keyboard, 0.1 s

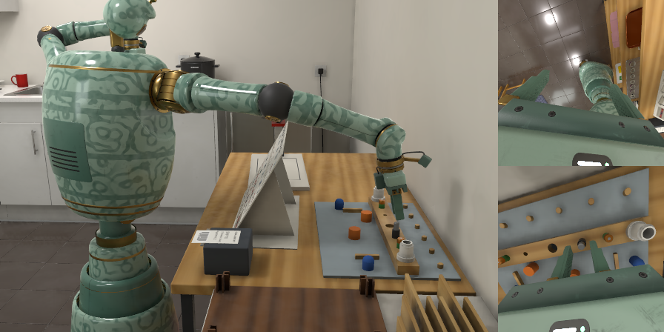R 381 503 1254, 20 98 0, -8 2 -100, 32. L -447 240 1991, 0 100 0, 82 0 -57, 110. Base. Camera 609, 0 28 96, 100 2 0

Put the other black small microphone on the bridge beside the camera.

-
